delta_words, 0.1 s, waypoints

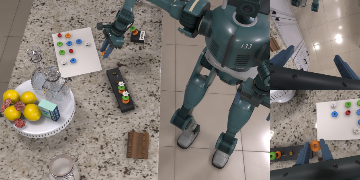R -133 1397 1162, -45 87 -21, -42 0 91, 27. L 410 1173 726, 0 100 0, 84 0 -54, 110. Base. Camera 1526, 0 83 56, 100 0 0

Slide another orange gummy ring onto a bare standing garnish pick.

R right 40 up 1 near 69 ccw 11 close 10 L right 0 B500500500
